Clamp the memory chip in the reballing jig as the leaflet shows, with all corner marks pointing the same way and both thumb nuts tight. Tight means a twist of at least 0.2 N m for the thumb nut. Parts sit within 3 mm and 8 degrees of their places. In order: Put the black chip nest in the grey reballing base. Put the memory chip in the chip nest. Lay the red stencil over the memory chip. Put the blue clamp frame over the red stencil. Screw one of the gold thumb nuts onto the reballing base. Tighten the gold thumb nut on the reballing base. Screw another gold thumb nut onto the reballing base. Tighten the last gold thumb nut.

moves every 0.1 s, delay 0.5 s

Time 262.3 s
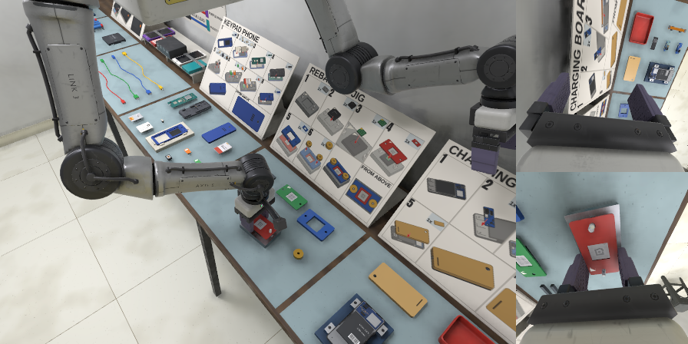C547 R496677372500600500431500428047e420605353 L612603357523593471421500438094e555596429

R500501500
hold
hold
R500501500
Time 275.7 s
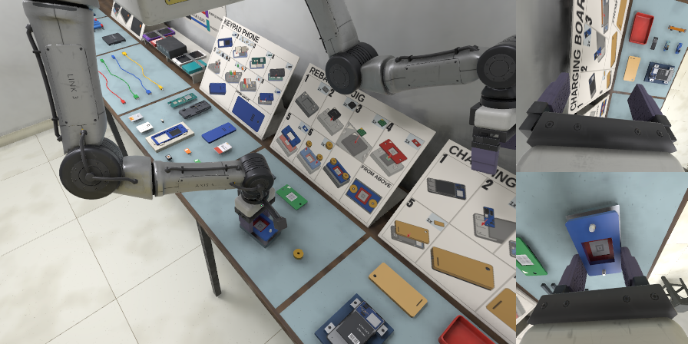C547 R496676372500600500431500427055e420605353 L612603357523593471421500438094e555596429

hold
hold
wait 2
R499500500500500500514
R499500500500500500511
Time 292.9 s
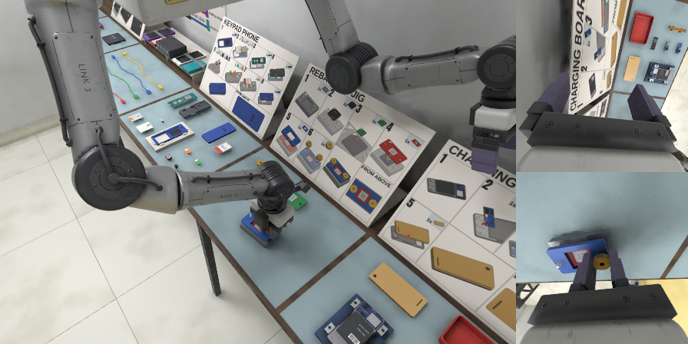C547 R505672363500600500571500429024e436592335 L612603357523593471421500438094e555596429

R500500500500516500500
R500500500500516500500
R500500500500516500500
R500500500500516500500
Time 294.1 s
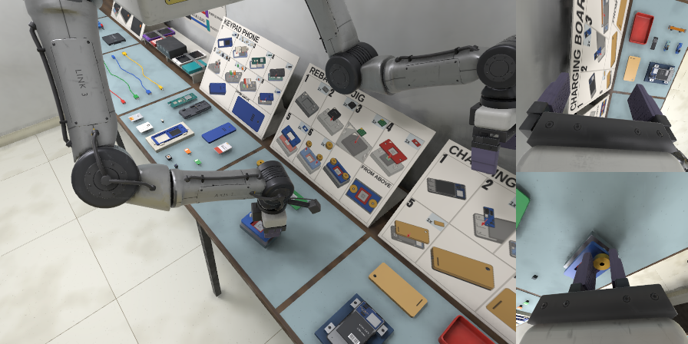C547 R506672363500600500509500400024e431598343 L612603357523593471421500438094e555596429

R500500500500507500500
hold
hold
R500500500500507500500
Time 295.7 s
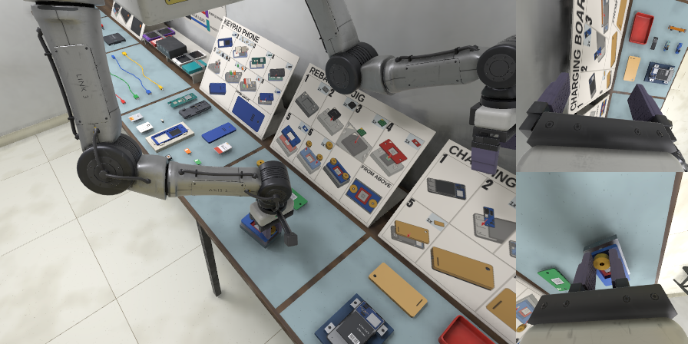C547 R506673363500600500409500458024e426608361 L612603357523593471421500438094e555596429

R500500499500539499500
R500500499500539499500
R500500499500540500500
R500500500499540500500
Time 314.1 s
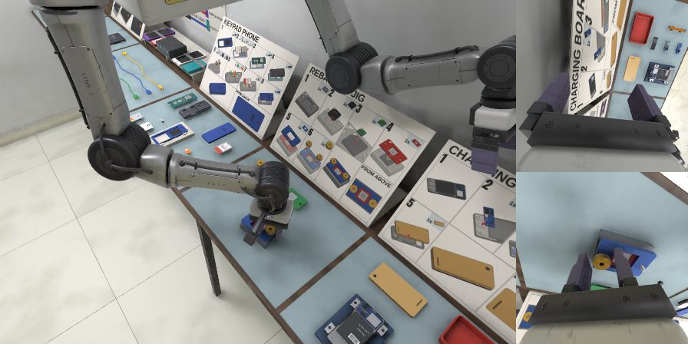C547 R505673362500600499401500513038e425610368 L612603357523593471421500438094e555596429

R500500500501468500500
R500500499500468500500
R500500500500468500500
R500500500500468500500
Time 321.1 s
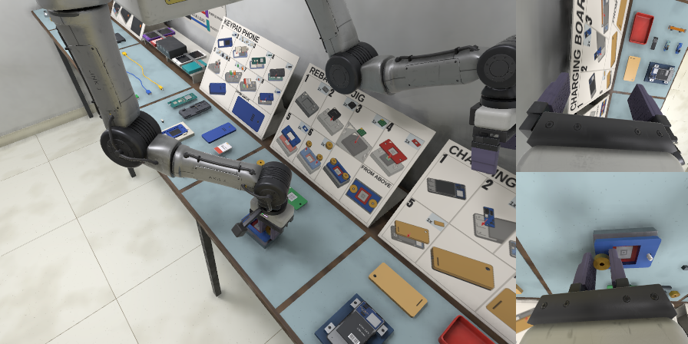C547 R505673362500600500436500577024e429613387 L612603357523593471421500438094e555596429

R500500500500519500500
hold
hold
R500500500500500500514
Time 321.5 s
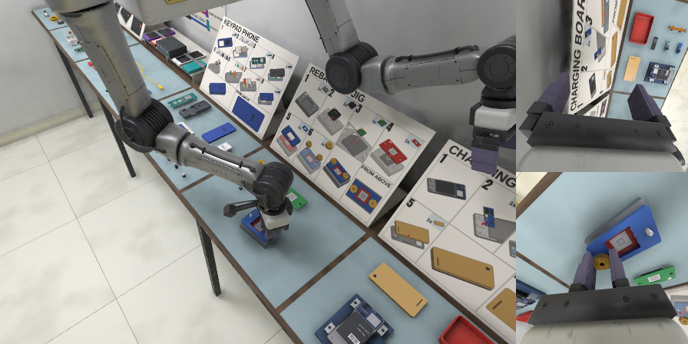C547 R505673362500600500490500599024e434612399 L612603357523593471421500438094e555596429

hold
hold
hold
hold
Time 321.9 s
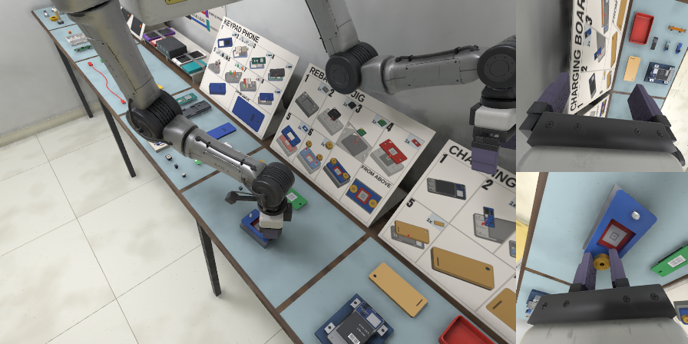C547 R505673362500600500507500600024e436612402 L612603357523593471421500438094e555596429

hold
hold
hold
hold
hold
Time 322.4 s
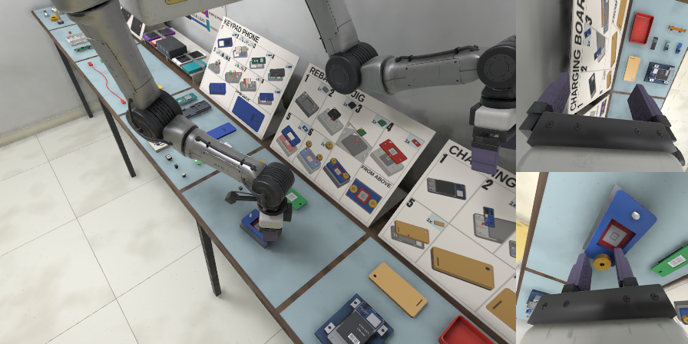C547 R505673362500600500507500600038e436612402 L612603357523593471421500438094e555596429

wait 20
Re496501493
Re490503482
Re485503472
Re485503467
Re486501466
Re489500467
hold
Re497499490
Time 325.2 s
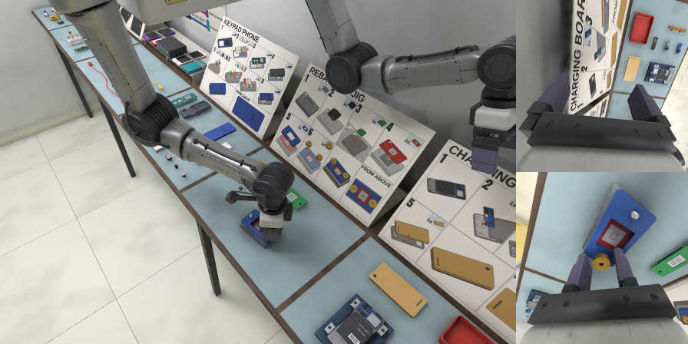C547 R505673362499600500507500600038e433613396 L612603357523593471421500438094e555596429

hold
hold
hold
R500500500500499500500
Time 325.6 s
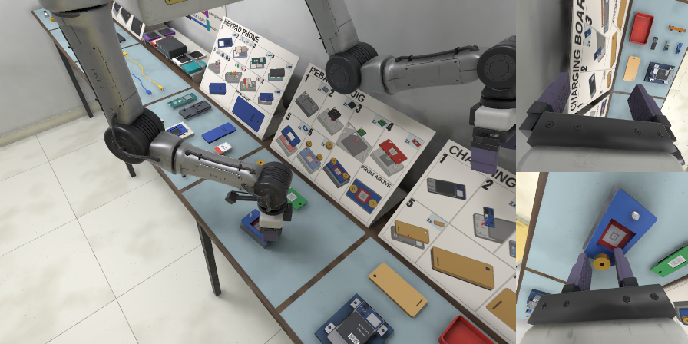C547 R505673362499600500507500600038e428613384 L612603357523593471421500438094e555596429

R500500500500488500500
R500500500500476500500
R500500500500469500500
R500500500500468500500
R500500500500467500500
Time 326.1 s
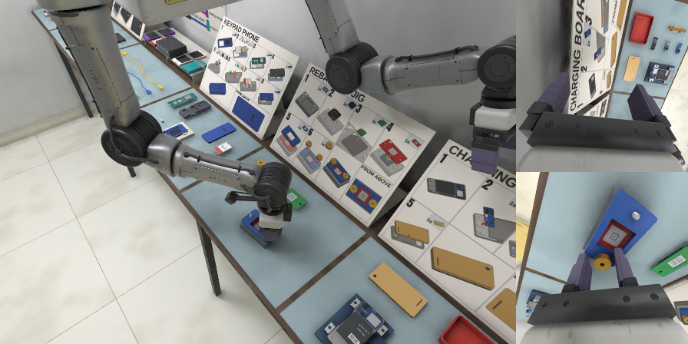C547 R505673362500600500507500600038e428613383 L612603357523593471421500438094e555596429

R500500499500467500500
R500500499500467500500
R500500500501468500500
R500500500501468500500
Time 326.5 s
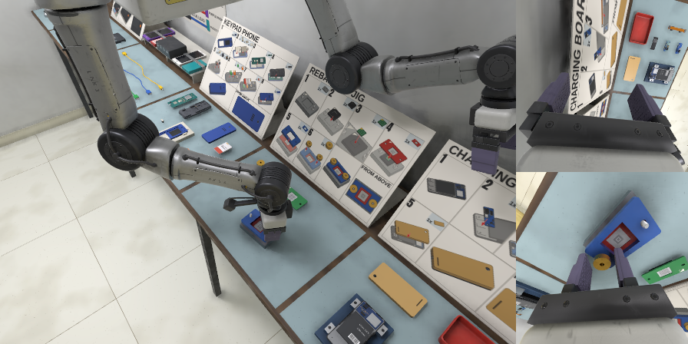C547 R505673362499600500468500595038e427612377 L612603357523593471421500438094e555596429

R500500500500468500500
R500500500500468500500
R500500500500467500500
R500500499500467500500
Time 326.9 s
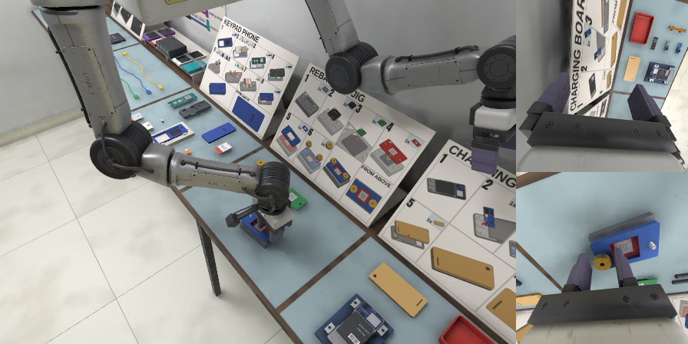C547 R505673362500600499433500574038e426610370 L612603357523593471421500438094e555596429

R500500499500468500500
R500500500501468501500
R500499501500468500500
R500500500500467500500
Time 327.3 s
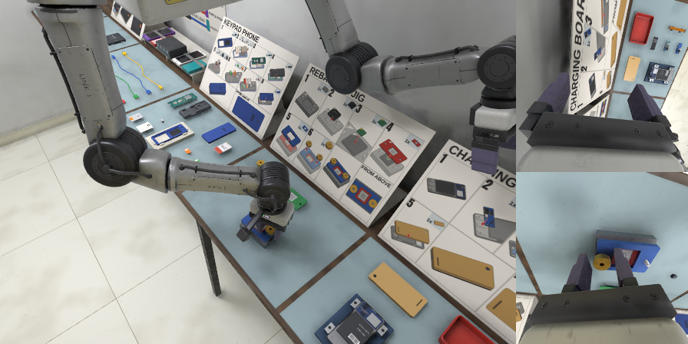C547 R505673362500600499405500531038e426608363 L612603357523593471421500438094e555596429

R499500500500467500500
R500500500500468500500
R500500501500468500500
R500500500500468501500
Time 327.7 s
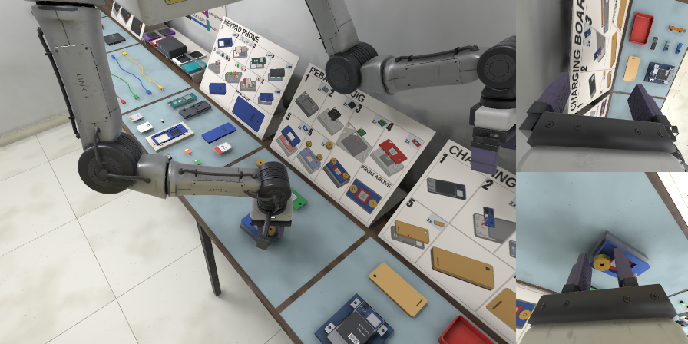C547 R506673362500600499401500485038e427606356 L612603357523593471421500438094e555596429

R500500500501467501500
R500500499501467500500
R500500500500468500500
R500500500500468500500
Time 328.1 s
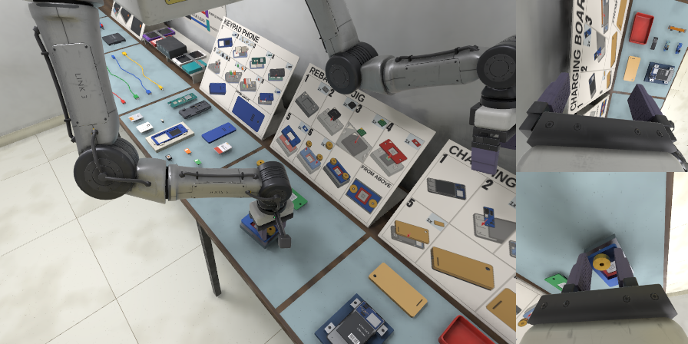C547 R505673362500600499415500447038e428603350 L612603357523593471421500438094e555596429

R501499500500467500500
R500500499500469500500
R500500500500479500500
hold
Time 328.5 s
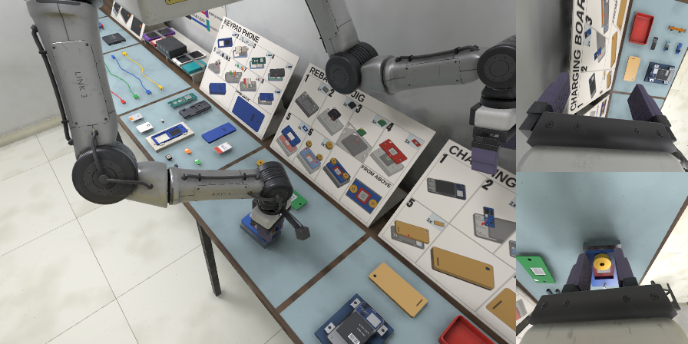C547 R505673362500600499448500415038e430600345 L612603357523593471421500438094e555596429

hold
R500500501
hold
hold
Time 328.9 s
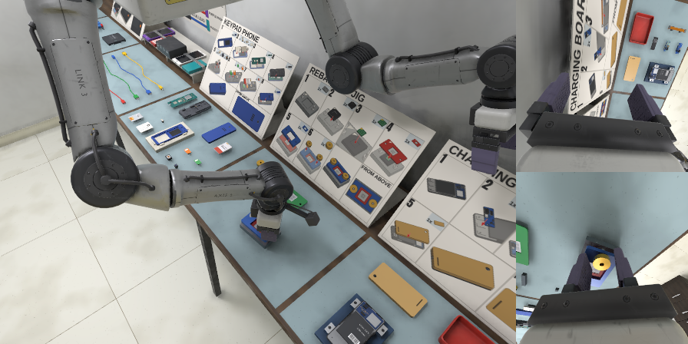C547 R505673362500600499490499401038e432597341 L612603357523593471421500438094e555596429

hold
R501500501500500500497
hold
R500500500
R499500499500500500497
hold
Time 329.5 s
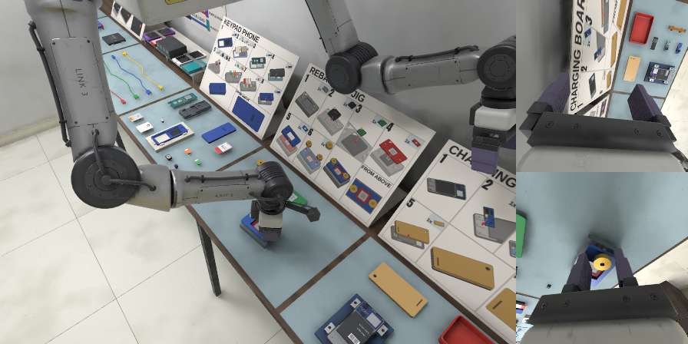C547 R505673362500600499493499400038e432597341 L612603357523593471421500438094e555596429

R500500500500500500497
hold
R500500500500500500497
hold
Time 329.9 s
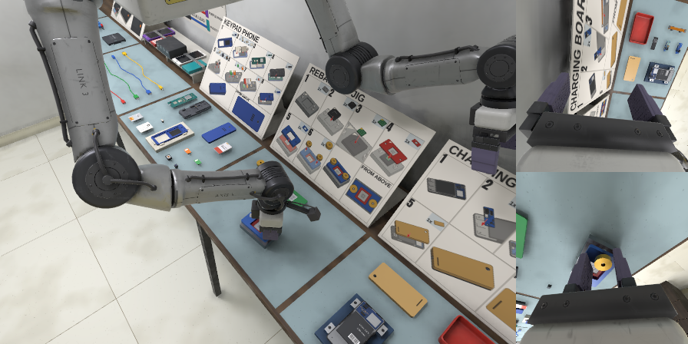C547 R505673362500600499493499400032e432597341 L612603357523593471421500438094e555596429

R500500500500500500497
hold
R500500501500500500497
hold
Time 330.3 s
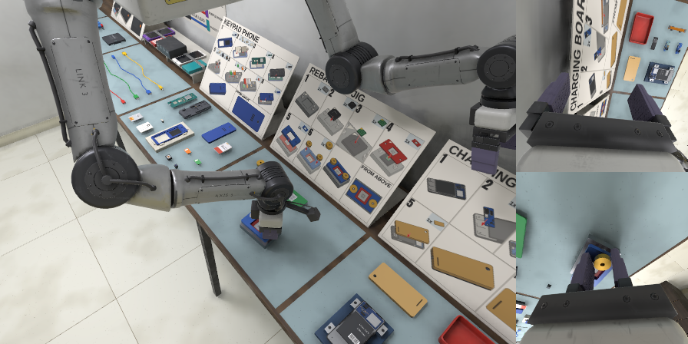C547 R505673362500600499493499400026e432597341 L612603357523593471421500438094e555596429

hold
R500500501500500500497
hold
hold
hold
hold
R500500500
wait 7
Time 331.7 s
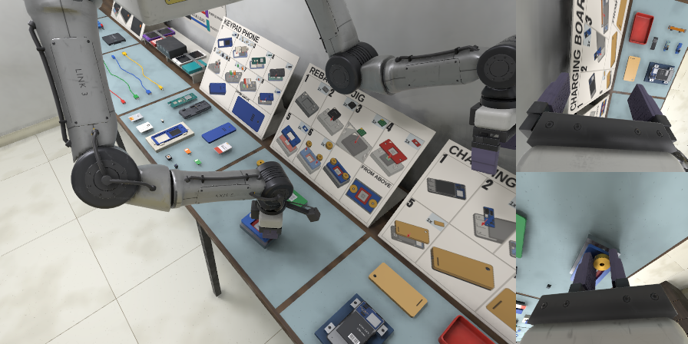C547 R505673362500600499493499400024e432597341 L612603357523593471421500438094e555596429

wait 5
R500500500500506500500
R500500500500520500500
R500500500500531500500
R500500500500536500500
R500500500500536500500
R500500500500536500500
R500500500500536500500
R500500500500536500500
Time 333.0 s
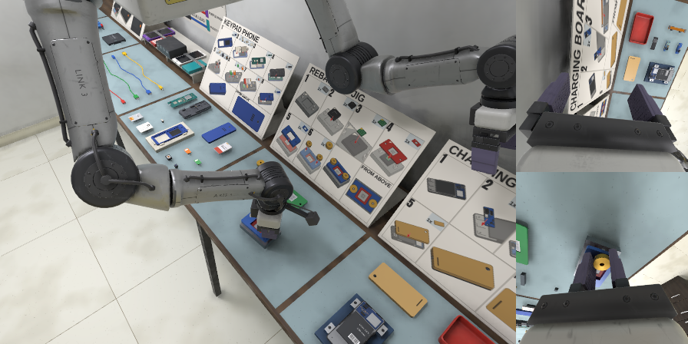C547 R505673362500600499463499407024e431599344 L612603357523593471421500438094e555596429

R500500500500535500500
R500500500500536500500
R500500500500536499500
R500500500500536499500
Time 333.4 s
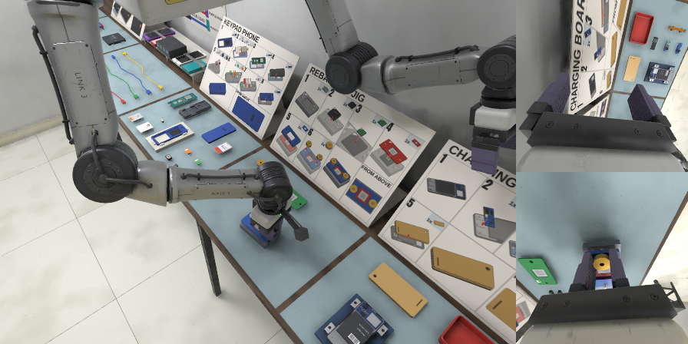C547 R505673362500600499426499432024e428603351 L612603357523593471421500438094e555596429

R500500500500535500500
R500500500500536500500
R500500500500536500500
R500500500500536500500
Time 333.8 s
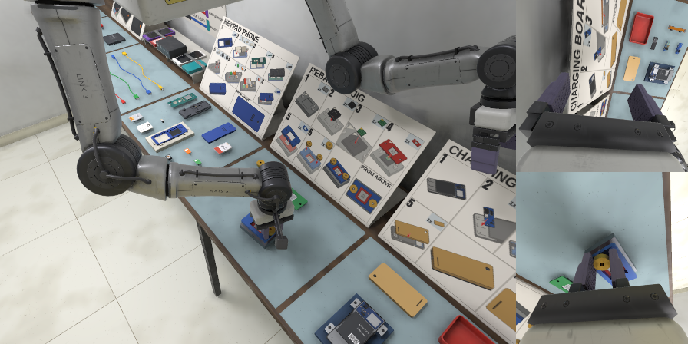C547 R505673362500600499403499477024e426607359 L612603357523593471421500438094e555596429

R500500500500535500500
R500500500500535500500
R500500500500530500500
R500500500500516500500
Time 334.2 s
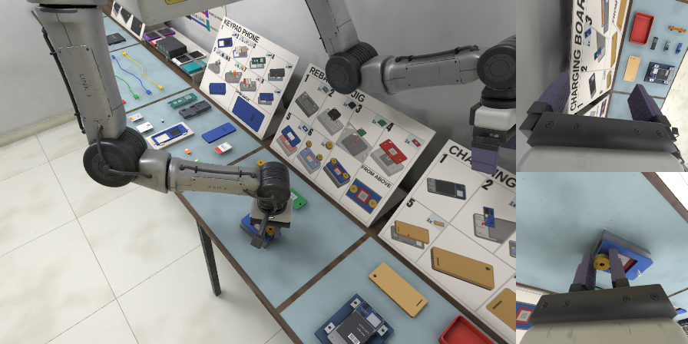C547 R505673362499600500406499534024e426610368 L612603357523593471421500438094e555596429

R500500500500505500500
hold
hold
R500500500500499500514e504503519
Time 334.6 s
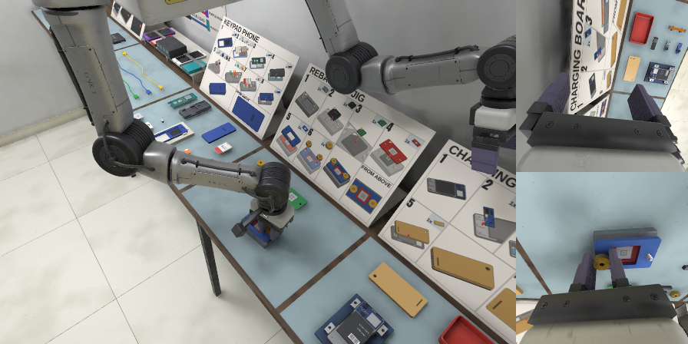C547 R505673362499600500428499569024e427612377 L612603357523593471421500438094e555596429

Re508504536
hold
hold
hold
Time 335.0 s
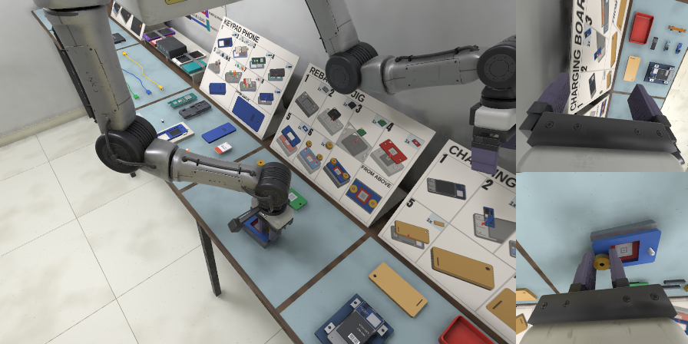C547 R505673362499600500431499572024e427612378 L612603357523593471421500438094e555596429

hold
hold
hold
hold
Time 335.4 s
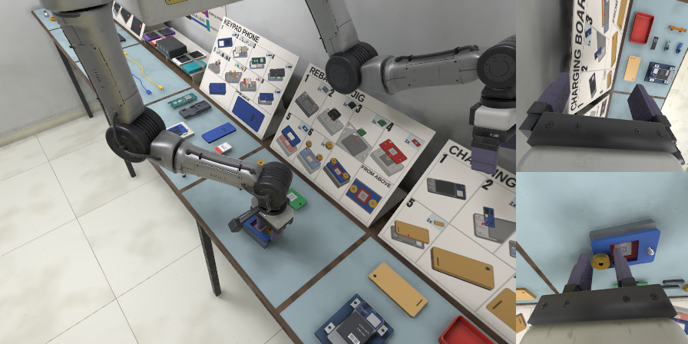C547 R505673362499600500430499572038e429613387 L612603358523593471421500438094e555596429

hold
hold
hold
hold
hold
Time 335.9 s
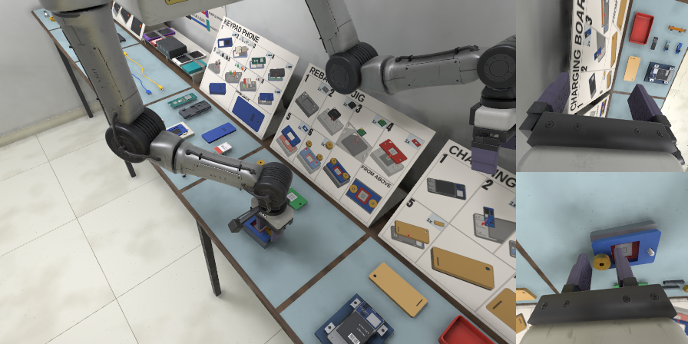C547 R505673362499600500430499572038e429613387 L612603357523593471421500438094e555596429

R500500500500500500497
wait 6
R500500500500500500497
hold
R500500500500500500497
hold
R500500500500500500497
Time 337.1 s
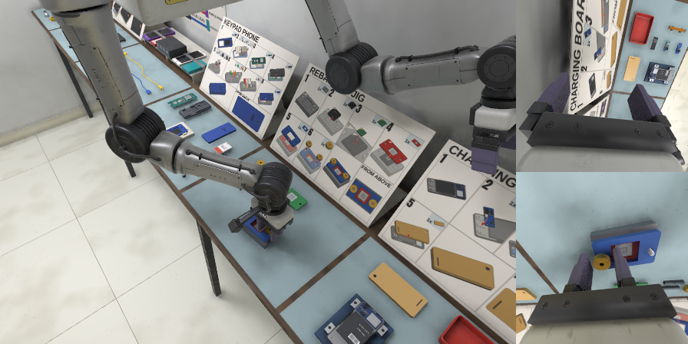C547 R505673362499600500430499572035e429613387 L612603357523593471421500438094e555596429

hold
R500500500500500500497
hold
R500500500500500500497
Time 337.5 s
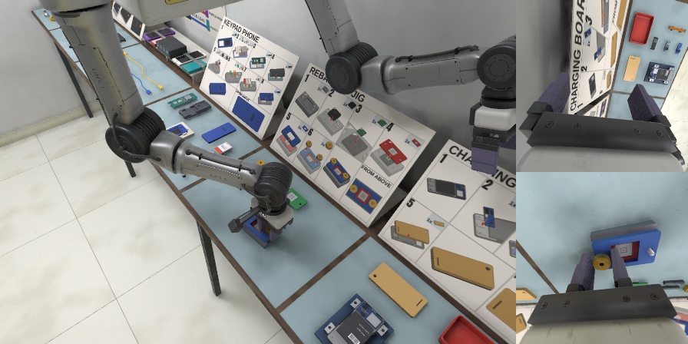C547 R505673362499600500430499572029e429613387 L612603357523593471421500438094e555596429

hold
hold
hold
hold
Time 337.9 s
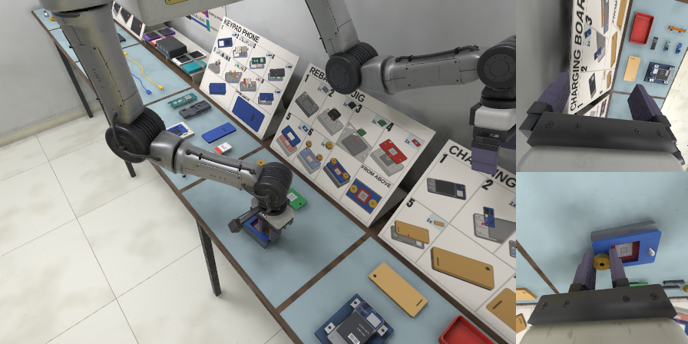C547 R505673362499600500430500572024e429613387 L612603357523593471421500438094e555596429

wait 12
R500500500500503500500
R500500500500509500500
R500500500500514500500
R500500500500517500500
R500500500500517500500
R500500500500516500500
R500500500500516500500
R500500500500516500500
R500500500499516500500
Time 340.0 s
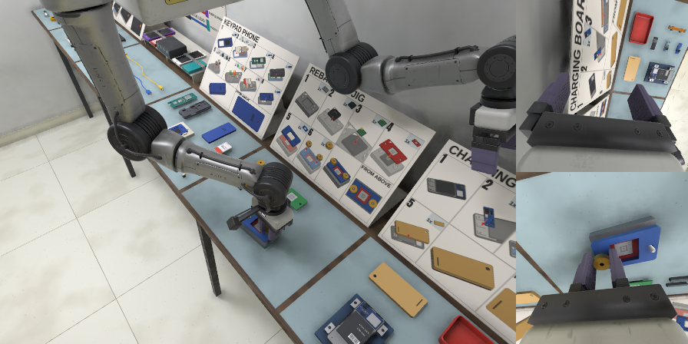C547 R505673362499600500441500581024e430613390 L612603357523593471421500438094e555596429

R500500500499514500500
hold
hold
hold
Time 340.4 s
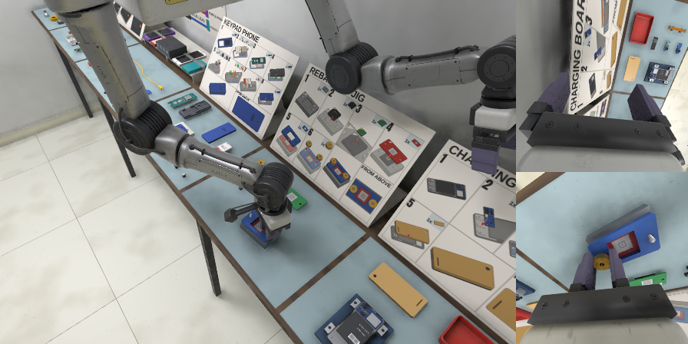C547 R505673362499600500461500592024e432613395 L612603357523593471421500438094e555596429

R500500500500500500514
hold
hold
hold
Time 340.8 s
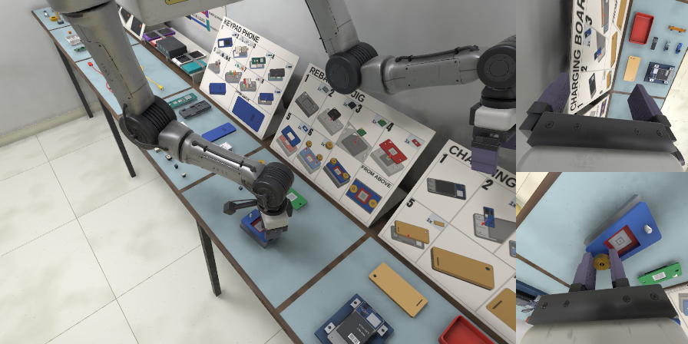C547 R505673362499600500476500597024e433613397 L612603357523593471421500438094e555596429

hold
hold
hold
hold
hold
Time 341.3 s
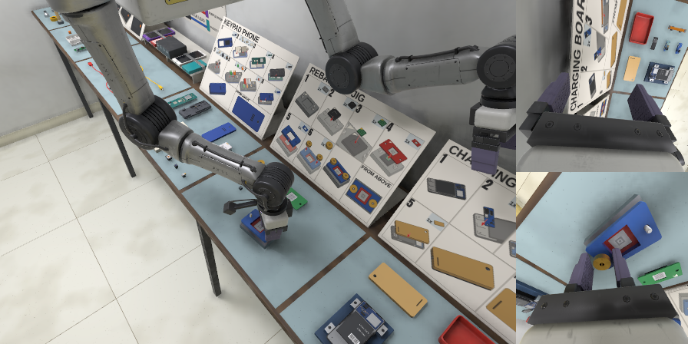C547 R505673362499600500476500597038e433613397 L612603357523593471421500438094e555596429

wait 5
R500500500500494500500
R500500500500482500500
R500500500500472500500
R499500499500468500500
R500500500501467500500
R500500500501467500500
R500500500500468500500
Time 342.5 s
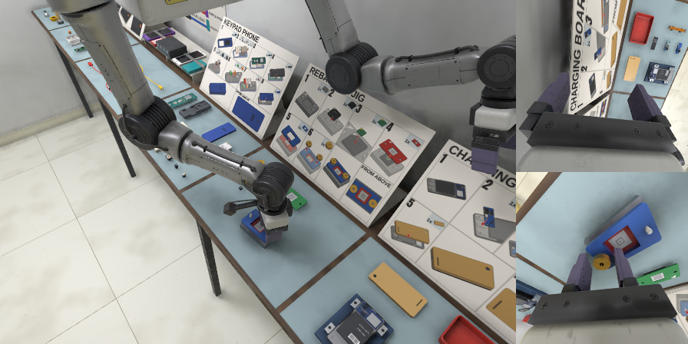C547 R505673362499600499466500594038e432613396 L612603357523593471421500438094e555596429

R500500499500468500500
R500500500501468500500
R500500500501467500500
R500500500500467500500
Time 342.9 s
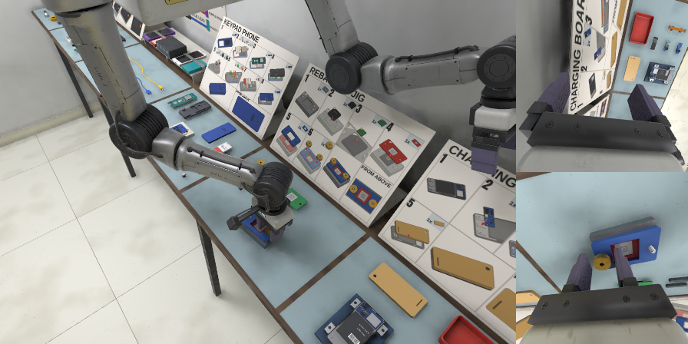C547 R505673362499600500427500569038e429613388 L612603357523593471421500438094e555596429

R500500500500467500500
R500500500500468500500
R501500500501468500500
R501500500501468500500
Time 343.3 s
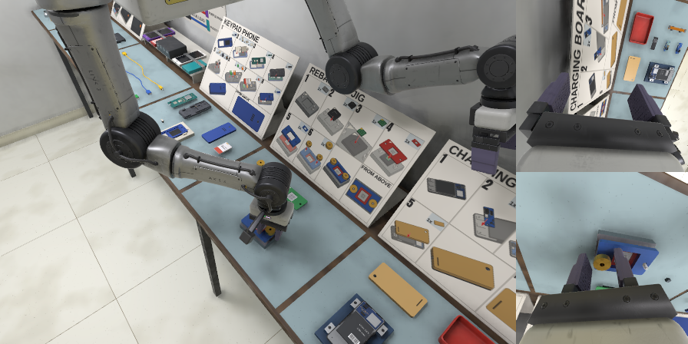C547 R505673362499600500404500529038e427612380 L612603357523593471421500438094e555596429

R500500500500468500500
R499500500500467500500
R500500500501467500500
R500500500501468500500
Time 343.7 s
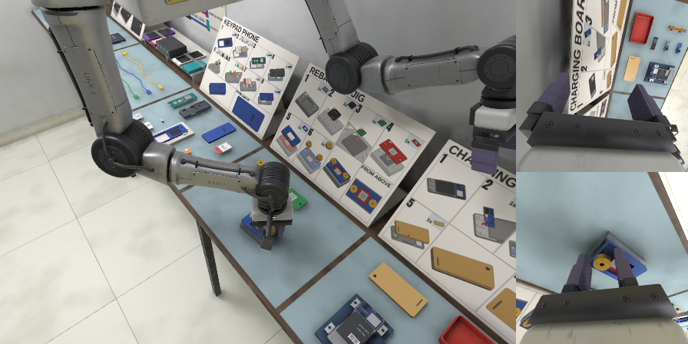C547 R506673362500600500403500477038e426611372 L612603357523593471421500438094e555596429

R500499500500468500500
R500500500500468500500
R500500500500468500500
R500500500500468500500
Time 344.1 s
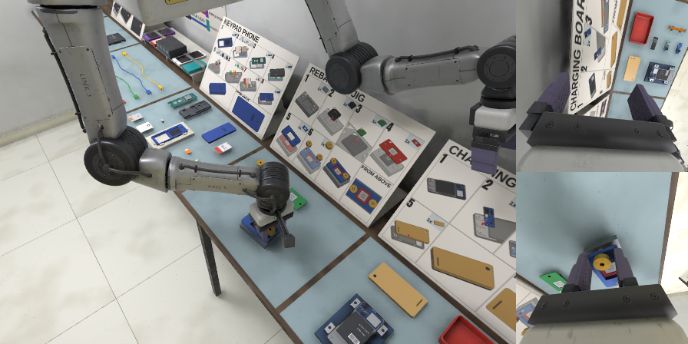C547 R505673362500600500420500440038e426609365 L612603357523593471421500438094e555596429

R499500500500467501500
R500500500501467501500
R501500500501468500500
R500500500501468500500
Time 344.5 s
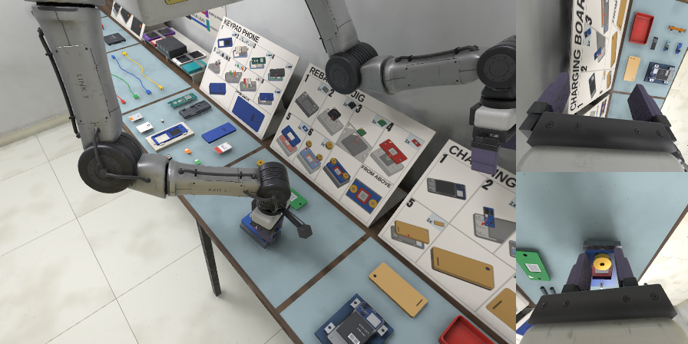C547 R505673362500600499460500408038e426606358 L612603357523593471421500438094e555596429

R499500500500473500500
R500499500500485500500
R501500501
hold
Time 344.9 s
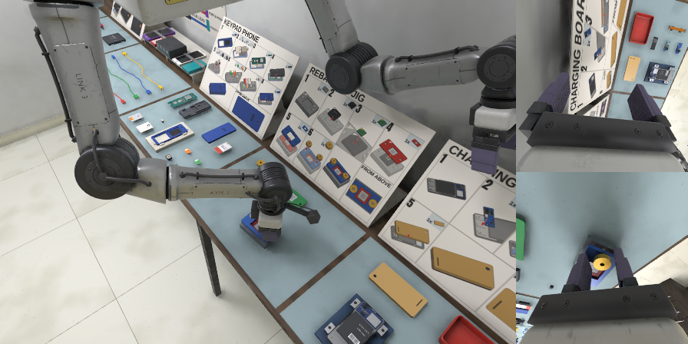C547 R505673362500600500500500400038e428603351 L612603357523593471421500438094e555596429

hold
hold
hold
hold
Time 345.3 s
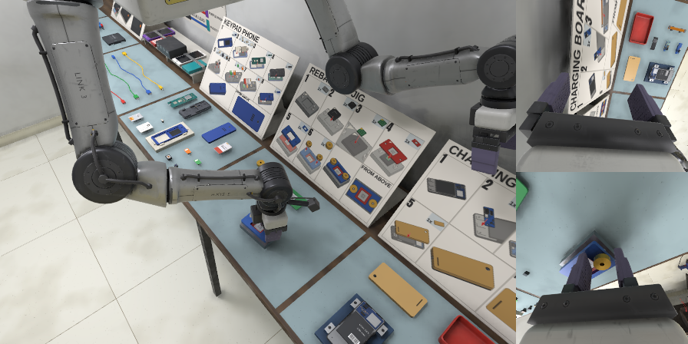C547 R505673362499600500525500403038e429602348 L612603357523593471421500438094e555596429

R500500500500500500497
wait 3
R500500500500500500497
hold
R500500500500500500497
hold
R500500500500500500497
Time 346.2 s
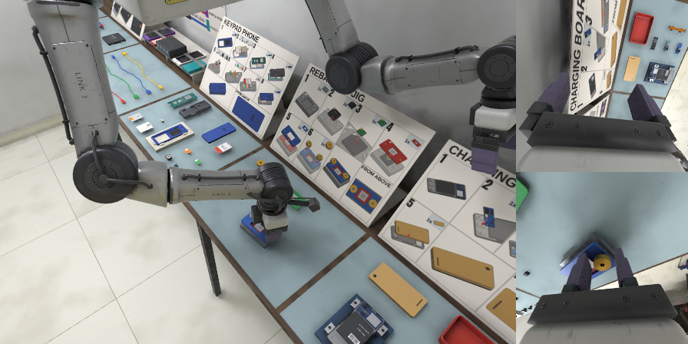C547 R505673362499600500524500403035e429602348 L612603357523593471421500438094e555596429

hold
R500500500500500500497
hold
R500500500500500500497
